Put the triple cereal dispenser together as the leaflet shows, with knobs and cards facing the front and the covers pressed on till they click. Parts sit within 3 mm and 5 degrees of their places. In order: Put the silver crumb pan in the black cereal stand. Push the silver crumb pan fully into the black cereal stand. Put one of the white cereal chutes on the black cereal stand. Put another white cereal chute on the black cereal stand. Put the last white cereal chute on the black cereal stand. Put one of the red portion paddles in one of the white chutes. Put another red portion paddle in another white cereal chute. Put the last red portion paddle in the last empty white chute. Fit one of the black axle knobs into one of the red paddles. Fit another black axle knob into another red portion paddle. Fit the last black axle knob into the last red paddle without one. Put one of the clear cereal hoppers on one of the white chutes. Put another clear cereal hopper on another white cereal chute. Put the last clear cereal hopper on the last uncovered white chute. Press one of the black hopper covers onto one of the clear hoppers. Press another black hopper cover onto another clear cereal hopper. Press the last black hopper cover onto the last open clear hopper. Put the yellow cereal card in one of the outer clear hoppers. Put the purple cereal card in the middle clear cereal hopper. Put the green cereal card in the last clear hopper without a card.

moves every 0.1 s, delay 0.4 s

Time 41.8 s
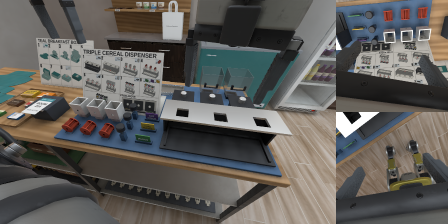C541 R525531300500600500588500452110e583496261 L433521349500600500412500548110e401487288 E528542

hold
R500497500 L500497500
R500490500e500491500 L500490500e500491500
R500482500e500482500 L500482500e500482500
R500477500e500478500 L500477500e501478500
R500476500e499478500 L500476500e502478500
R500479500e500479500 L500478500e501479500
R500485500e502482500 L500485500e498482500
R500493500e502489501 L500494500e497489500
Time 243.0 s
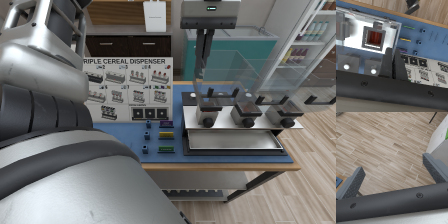C546 R632513232580553528551464422110e604516154 L523539328499598480400500502003e452499338 E545546

hold
L500500499499499499500
L500501499
L500502500
L501504500
L500505499
L500506500
L500506500
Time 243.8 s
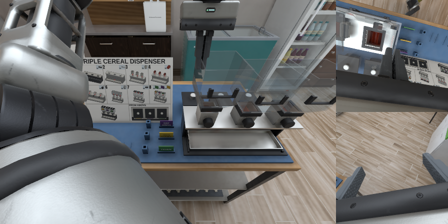C546 R632513232580553528551464422110e604516154 L523540328500598479400500501003e452499338 E545546

L500506500
L500506500
L500505500
L500503500
L500502500
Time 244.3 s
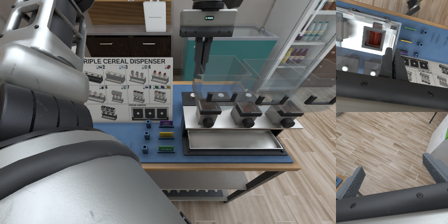C546 R632513232580553528551464422110e604516154 L523543328500598479400500501003e451500339 E545546

hold
hold
L500501500500500500514
L500501500500500500510
hold
hold
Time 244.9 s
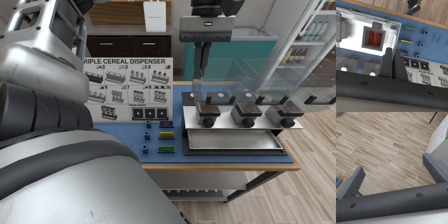C546 R632513232580553528551464422110e604516154 L523545328500598479400500501003e451501339 E545546

L500498500
L500494500500500500506e501495498
L501488500500501500500e502492497
L501482501501502500500
L503477503502506498500
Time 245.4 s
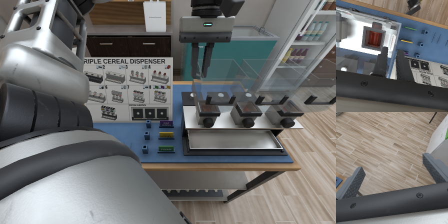C546 R632513232580553528551464422110e604516154 L523545328500598479400500501017e451501339 E545546

L506474508504513496500
L509474514507522495537
L514477520510531493500
L518483525512538492500e514493498
L521489529513542493500
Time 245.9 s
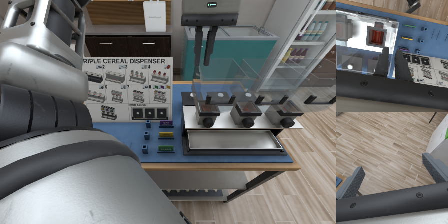C546 R632513232580553528551464422110e604516154 L524536329501598481400503508013e452498338 E545546

L522496531514544494500
L523504532515545495500
L523510532515545497500e512506503
L522515531515545499500e510507503
L521519530515545500500e509511505
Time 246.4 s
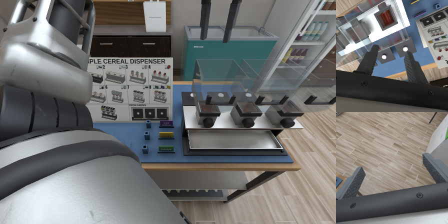C546 R632513232580553528551464422110e604516154 L533526342507600498428506570050e460494337 E545546

L520522529515545501500e508513506
L519525528516545503500e507514506
L519527526516545504500e507514505
L519528524516545505500
L518530523516545506500
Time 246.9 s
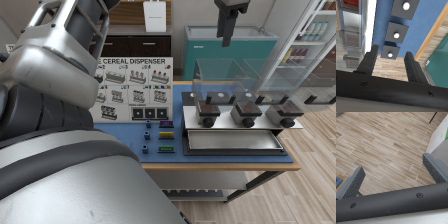C546 R632513232580553528551464422110e604516154 L546533359517597515507483598050e467499339 E545546

L518532522516545506500
L517533521517544506500e506516504
L517534519517544507500e507515503
L517535516517545508500e509519503
L516537513517545508500e509521503
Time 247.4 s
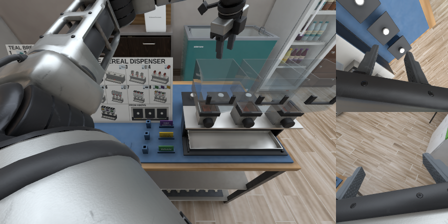C546 R632513232580553528551464422110e604516154 L556549373527593525579464550050e472507342 E545546

L515538509517544508500e508520502
L513536502517542507500e506517502
L511534494516539506500
L508529490513532505500
L504523489510524504500
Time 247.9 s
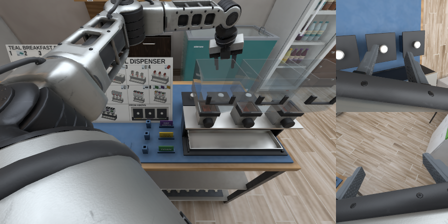C546 R632513232580553528551464422110e604516154 L565568382536589527589475462050e477517344 E545546

L502517491506515503500
L501512496502506501500
L500507499
L500503500500500500500
hold
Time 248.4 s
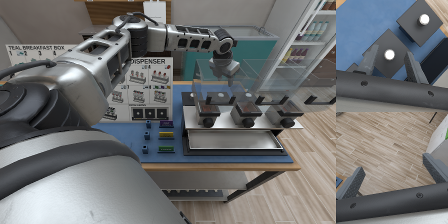C546 R632513232580553528551464422110e604516154 L570584378543587525551499414050e478526344 E545546

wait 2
L500501500
L500504500
L500510500
L500515500
L500521499501500500500
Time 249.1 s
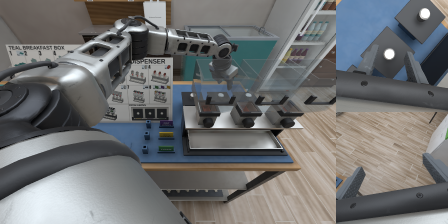C546 R632513232580553528551464422110e604516154 L570587377543587524549500413050e478527344 E545546

L500525500e502508499
L500525500e505509499
L500521500e504509499
L500516500e503507499
L500510500
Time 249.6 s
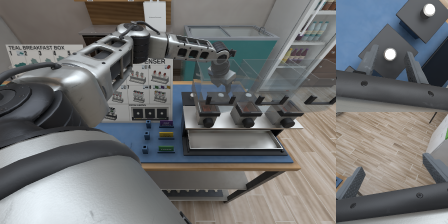C546 R632513232580553528551464422110e604516154 L570593377543587525549500413050e478530344 E545546

L500505500
hold
hold
L500500500500500500469
hold
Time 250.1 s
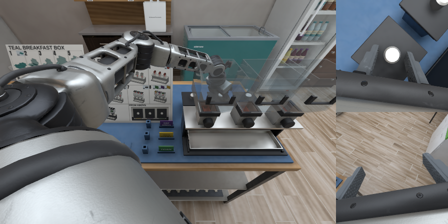C546 R632513232580553528551464422110e604516154 L570604377543587525549501413050e480534344 E545546

hold
hold
hold
hold
L500496500
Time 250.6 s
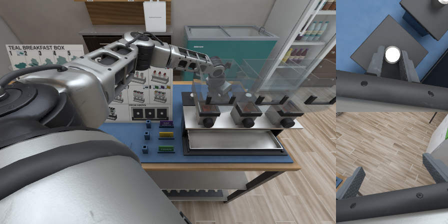C546 R632513232580553528551464422110e604516154 L570604377543587525549501413029e480535344 E545546

L500492500
L499485500
L498478500
L495469501500500501500
L491463501499500503500
L488458500499500504500
L485455499499500504500e487476500
L483453496499500504500e485475499
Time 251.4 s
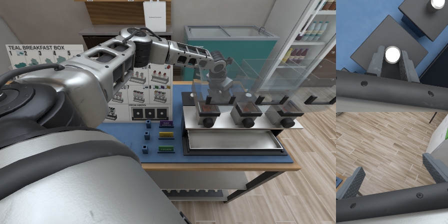C546 R632513232580553528551464422110e604516154 L570598377543587525549501413029e479532344 E545546

L482453494499500504500e487478499
L482454491499500503500e485479498
L482455489500500502500e485480497
L482455486500500502500e485481496
L482456483
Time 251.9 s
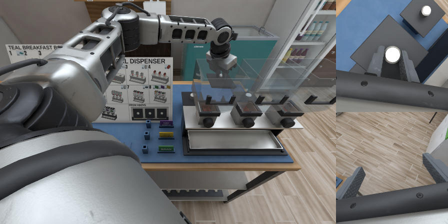C546 R632513232580553528551464422110e604516154 L563577377538589524549503413029e472520345 E545546

L482457480
L482459477
L483461473
L483463470500500499500
L483467466500500498500e484486493
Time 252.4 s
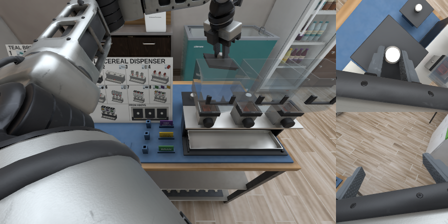C546 R632513232580553528551464422110e604516154 L553551371534591524549504413029e463510343 E545546

L484472463500500498500e484487493
L487481460500500497500e486492494
L490490458499500496500
L493502460499500496500
L496512465500500497500
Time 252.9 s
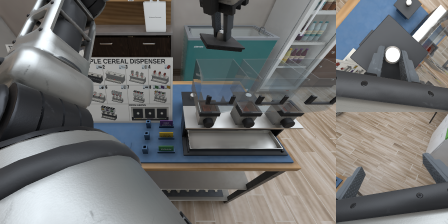C546 R632513232580553528551464422110e604516154 L542528355536590524549504413029e454502340 E545546

L499517475500500497500
L502518484
L502515492
L501510498
L500504500500500499500
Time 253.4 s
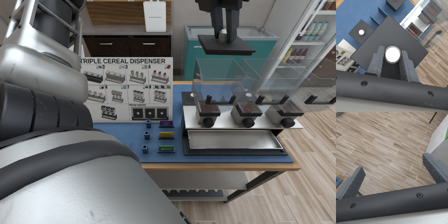C546 R632512232580553528551464422110e604516154 L536525333542587525549501413029e448501338 E545546

hold
hold
hold
hold
hold
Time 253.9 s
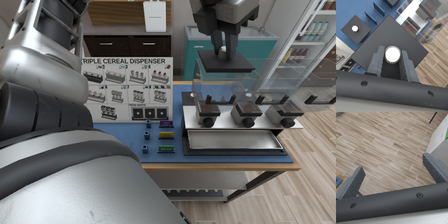C546 R632513232580553528551464422110e604516154 L537531329543587524549500413029e447503339 E545546

L500500500
L500502500501500500500
L500503500
L500504500
L500505500
L499507500
L499507500
L500507500
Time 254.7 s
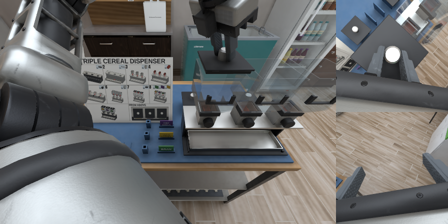C546 R632513232580553528551464422110e604516154 L537532329544586525549501413029e447503339 E545546

L500507500e500499499
L500506500
L500506500500500501500
L500507500500500501500
hold
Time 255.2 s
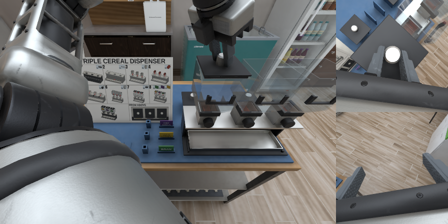C546 R632512232580553528551464422110e604516154 L537536329544586525549501413029e447505340 E545546

hold
hold
L499505500
L499503500
L499501500
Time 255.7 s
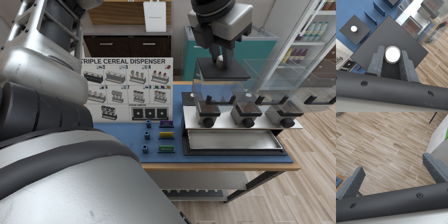C546 R632513232580553528551464422110e604516154 L537536329545586526549501413029e446505340 E545546

L500498500
L500496500
L500495500
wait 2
L500498500
hold
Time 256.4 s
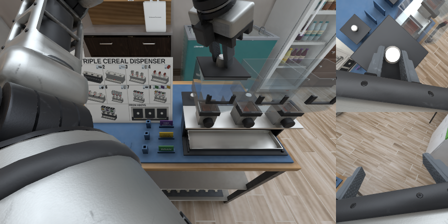C546 R632513232580553528551464422110e604516154 L537536329543587525549501413029e447504339 E545546

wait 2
L499500499
L500501499
L500502500
L500502500
L500502499
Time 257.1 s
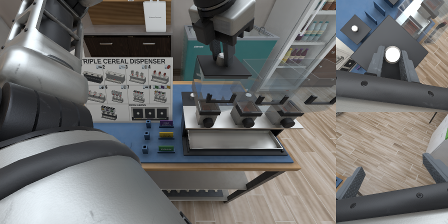C546 R632513232580553528551464422110e604516154 L537535329543587525549501413029e447504339 E545546

L500502499
hold
hold
L500501500500500500522
hold
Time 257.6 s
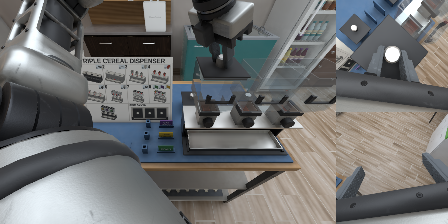C546 R632513232580553528551464422110e604516154 L537536329543587525549501413029e447504339 E545546

hold
hold
L500497500
L500493500
L500487501
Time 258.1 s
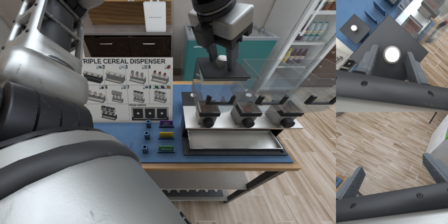C546 R632513232580553528551464422110e604516154 L537537329543586526549501413051e447504340 E545546

L500480503500499500500
L500478508499496499500
L500480516498492497500
L499489526497488495500
L499500536495485494500e492505500
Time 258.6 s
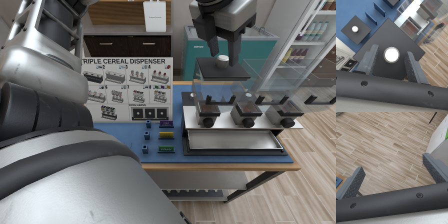C546 R632513232580553528551464422110e604516154 L537532329543586526549501413051e447503339 E545546

L500511541494482495500
L500519542494480496500
L500526540493480497500
L499530537493480498500
L499534533493480499500
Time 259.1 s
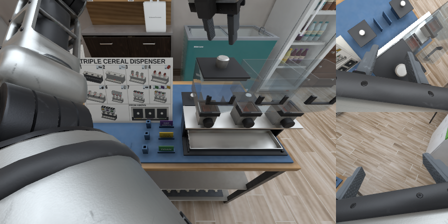C546 R632513232580553528551464422110e604516154 L537527343544585529566491426051e446503339 E545546

L498537530493480501500
L498540527493480503500e513505504
L498542523493480505500
L497543520493481506500
L496545517494484508500
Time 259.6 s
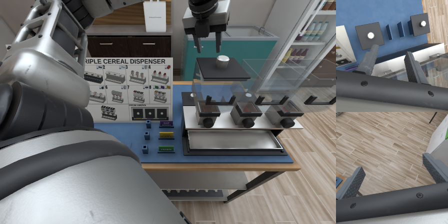C546 R632513232580553528551464422110e604516154 L537543364535588532589480458051e447509341 E545546

L496546513495488509500
L497545509496492509500e522511504
L498540507497496507500e517508502
L498533504498499505500e513510502
L498524502499500503500e507508501
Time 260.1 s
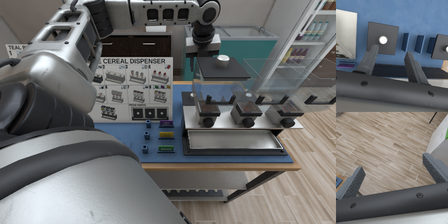C546 R632512232580553528551464422110e604516154 L535567375512595529599489493051e457513344 E545546

L499515501e504505501
L500508500
hold
hold
hold
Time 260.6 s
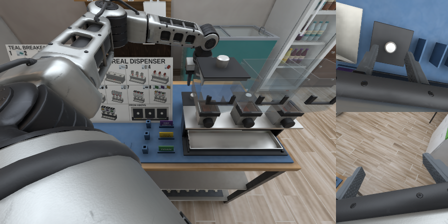C546 R632513232580553528551464422110e604516154 L534586378500597525600500499051e465519345 E545546

L500502500
L500504500500500501500
L500509500501500501500
L501515500
L501521500
L500524500
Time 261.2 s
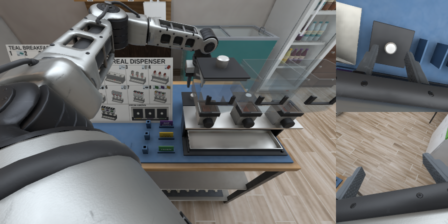C546 R632513232580553528551464422110e604516154 L534588378501597525600499499051e466520345 E545546

L500525500500501501500
L500522500
L500516500501500500500
L500510500
L500505500
